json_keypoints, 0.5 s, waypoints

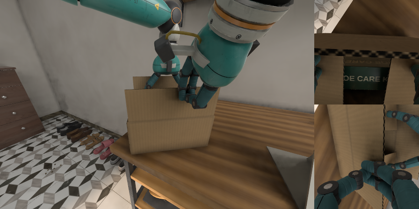R 441 -24 184, 62 17 -77, 74 21 64, 0, tips 0 -1 142, 12 0 144, -12 1 144. L 579 36 128, 7 2 -100, 27 -96 0, 126, tips 0 79 143, 12 -78 144, -12 -79 144. Base. Head 8 24. Camera 199 13 267, 91 13 -41, 14 -99 0
{"right": {"points": [366.7, -44.3, 275.8, 433.4, -25.9, 177.3, 448.2, -21.7, 190.1], "thumb": [0.0, -1.3, 142.1], "index": [11.5, 0.0, 144.3], "middle": [-11.5, 1.0, 144.2]}, "left": {"points": [570.7, 34.0, 247.5, 598.4, -34.4, 128.0, 559.1, 106.3, 127.6], "thumb": [0.0, 79.1, 143.5], "index": [11.5, -77.8, 144.4], "middle": [-11.5, -78.5, 144.0]}, "base": [0.0, 0.0, 0.000], "head": [0.139, 0.418]}

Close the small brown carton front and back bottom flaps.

{"right": {"points": [391.2, -36.6, 278.0, 457.0, -18.3, 178.8, 471.9, -14.2, 191.4], "thumb": [0.0, 18.1, 129.1], "index": [11.5, -16.4, 134.9], "middle": [-11.5, -14.8, 135.4]}, "left": {"points": [569.6, 35.0, 238.8, 597.1, -33.5, 119.2, 557.9, 107.2, 118.9], "thumb": [0.0, 78.4, 143.9], "index": [11.5, -77.9, 144.4], "middle": [-11.5, -75.7, 145.9]}, "base": [-0.1, 0.0, 0.000]}
